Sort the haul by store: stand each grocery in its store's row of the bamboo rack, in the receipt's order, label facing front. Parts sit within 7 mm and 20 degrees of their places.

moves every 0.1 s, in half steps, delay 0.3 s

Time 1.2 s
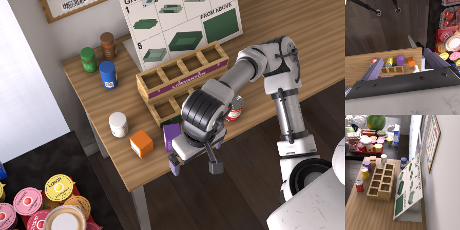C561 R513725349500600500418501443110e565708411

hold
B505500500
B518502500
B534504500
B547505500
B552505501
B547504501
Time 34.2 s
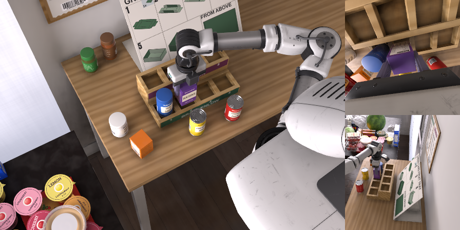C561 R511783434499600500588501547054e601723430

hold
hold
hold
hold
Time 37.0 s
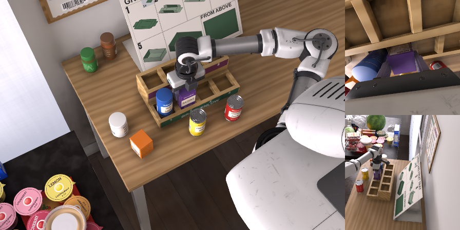C561 R510790434499600500588501548054e601727431

R500500500
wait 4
R500496500
R500484500
R500472500
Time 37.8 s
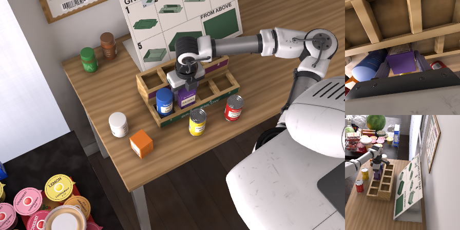C561 R510790434499600500588501548061e601727431

R500460498
R500452498
R502448500
R504448501500502500500
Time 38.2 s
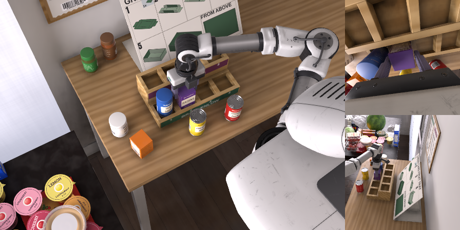C561 R510787434499600500588501547061e601725431

R511454496500504500500
R522464492500506500505
R542478489500510500500
R559488486500514500509
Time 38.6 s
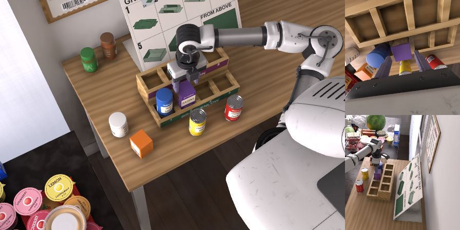C561 R511776434499600500588501547061e601721429

R570498483500518500500
R572502482498518500504
R576502481498518500500
R579500479500518500503
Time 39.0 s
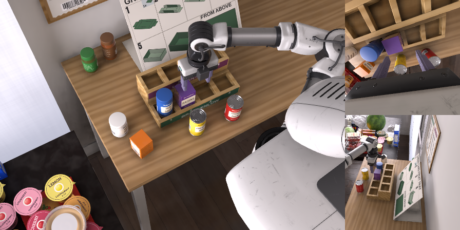C561 R520772432499600500592501540070e609718424

R579502479500518498500
R576508481498518498500e565518440
R564518484498514500500
R551528488500510500500
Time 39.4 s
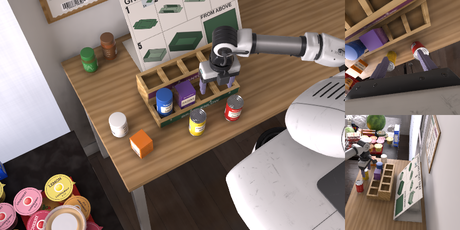C561 R536772428499600501596501527077e624719414

R534530494500508500500
R523528496
R513520498
R504512501500502498500
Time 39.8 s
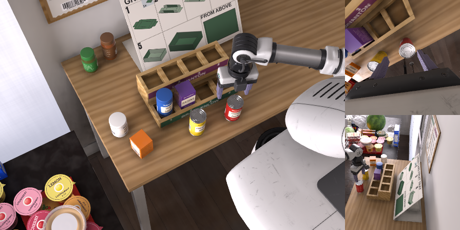C561 R548776425499600500598501518077e635723402

hold
hold
R500500500
hold
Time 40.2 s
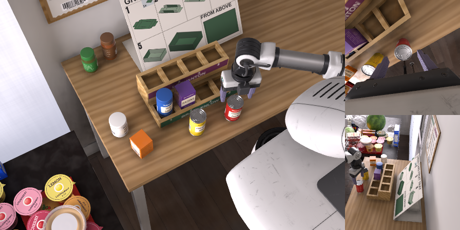C561 R551780424499600500599501516077e638725400

hold
R500502498
R500504498
R500512498
R500522500
R500534500
R500540500500500500497
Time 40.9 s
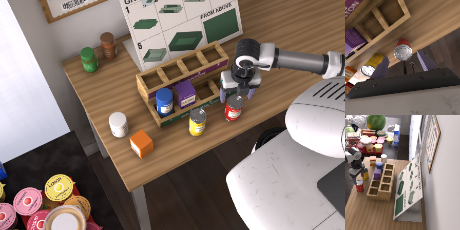C561 R551780424499600500599501516077e638725400

R500542498
R500542498
R502536498
R502528498
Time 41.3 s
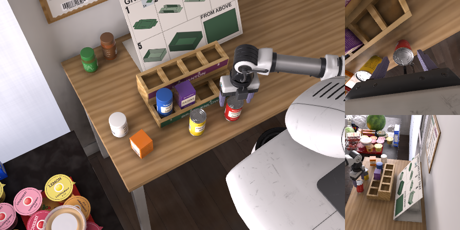C561 R551788424499600500599501515077e638728401

R502516498
R500508500
hold
hold
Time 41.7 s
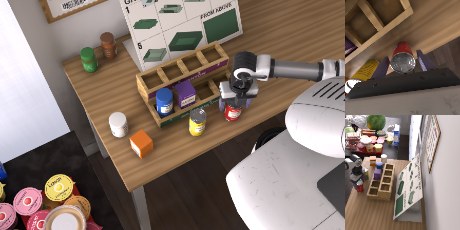C561 R551794424499600500599501516074e638731401

hold
R500500500500500500495
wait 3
R500500500500500500495
hold
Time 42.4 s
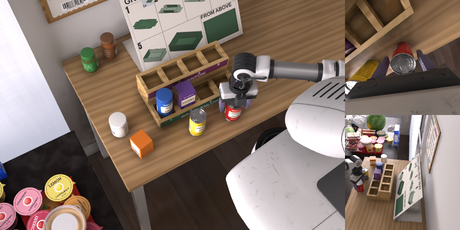C561 R551795424499600500599501516074e638732401

R500500500500500500495
hold
R500500500500500500495
hold
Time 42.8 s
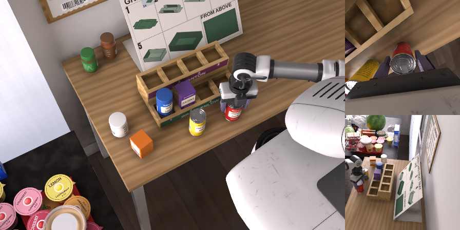C561 R551795424499600500599501516060e638732401

R500500500500500500495
hold
R500500500500500500495
hold
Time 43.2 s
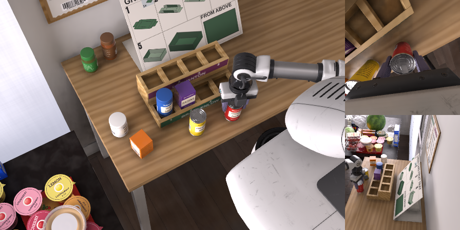C561 R551795424499600500599501516052e638732401

R500500500500500500495
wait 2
R500496498
R500490498
R502476500500498500500
R502460502500496500500
R500444502500496500500
R496438501500496500500
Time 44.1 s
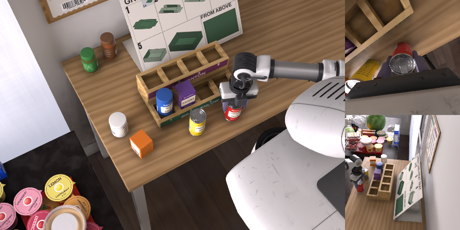C561 R551794423499600500599501516052e638731401

R487446506500492500500
R476460512500488500500
R460478522500484500500e466496545
R449490528500480500500
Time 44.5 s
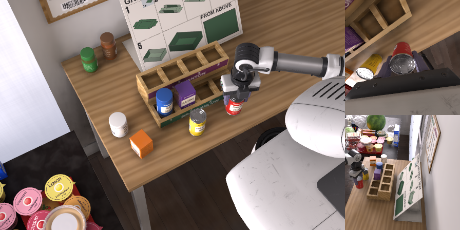C561 R551783424499600500598501519052e638727400

R442494531500478500500
R442492531500478500500
R450494534500482500500
R457498539500484500500
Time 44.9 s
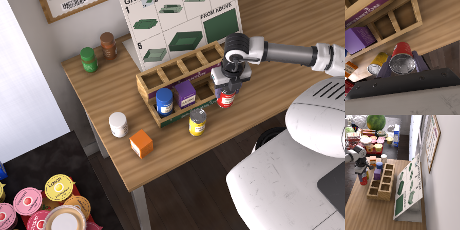C561 R542779428499600500595501531052e631725408

R464500543500488502500
R471502542500490502500
R479510537502494500500
R487516528502496500500
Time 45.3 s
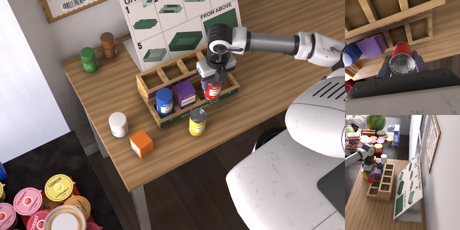C561 R532778436500600499590500543052e621724418

R493522515
R497520506500498500500
R498514500
R498506500
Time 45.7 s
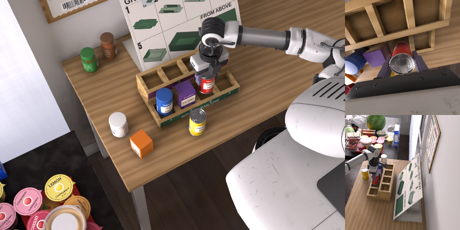C561 R528781443499600500588501547052e616726422

hold
hold
hold
hold
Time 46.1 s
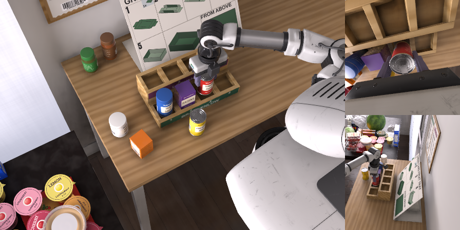C561 R528783443499600500588501547052e616727423

R502500500
R502502500
R500506502
R500508502
R500512500
R500512500
R500512500
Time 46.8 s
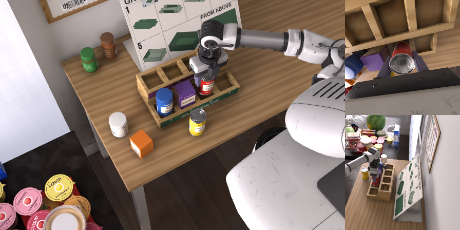C561 R528784443499600500588501547052e616727423

R500510500
R500510500
R500510500
R500510500
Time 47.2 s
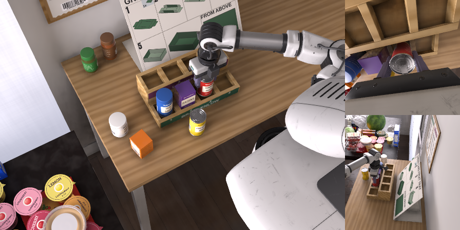C561 R528787444500600500588501547052e616729423

R500510500
R500508500
R500508498
R500508498
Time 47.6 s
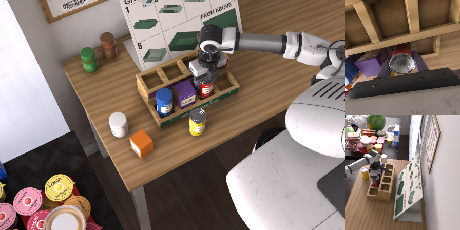C561 R528789443499600500588501547052e616730423

R500506500
R500504500
hold
R500500500
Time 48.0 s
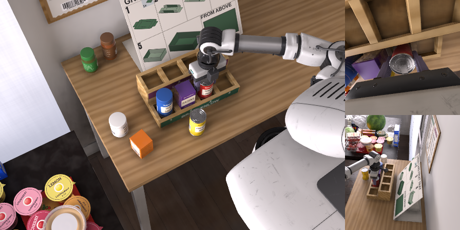C561 R528791443499600500588501547052e616731424

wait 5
R500500500500500500514
R500500500500500500507
hold
hold
hold
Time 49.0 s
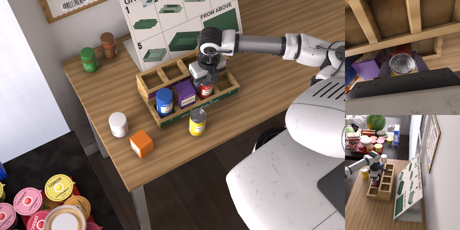C561 R528791443499600500588501547052e616731424

hold
hold
hold
R500498500
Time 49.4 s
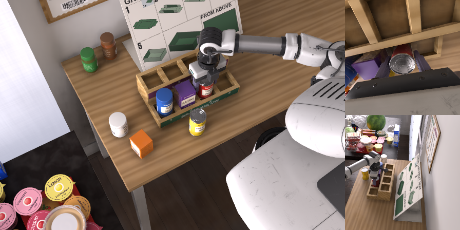C561 R528791443499600500588501547059e616731424

R502494500
R502480502
R502466502
R500454502
R496448501
R494444499
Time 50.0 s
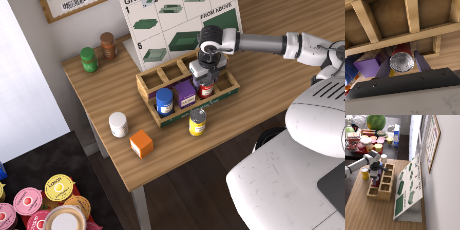C561 R528788444499600500588501547059e616730423

R494444499500496500503
R489450502500488500500
R481456505500478500505
R473464506500470500500
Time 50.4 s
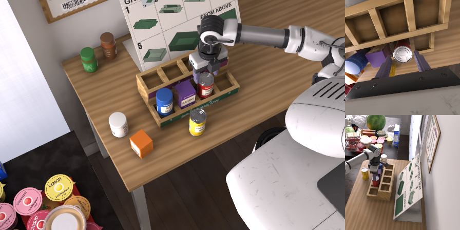C561 R527778444499600500588501547059e615725423

R466470506500464500507
R461478505498462500500
R457486503498460498500
R453494500498460498500
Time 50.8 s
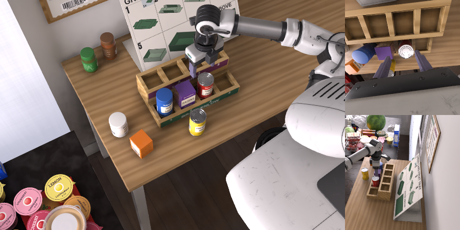C561 R523769444499600500579501561066e611721424

R454498498498460498500
R456498499498462498500
R455498501500462498500
R453500500500460498500
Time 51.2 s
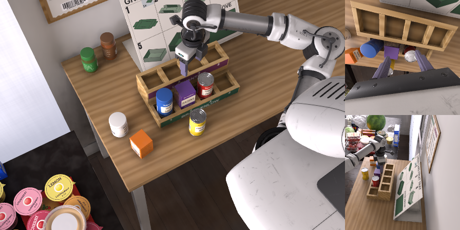C561 R514766445501600499559501581066e603721429

R452502498498460498503
R451500500498460498500
R451498500500460498500
R451498500500462498500
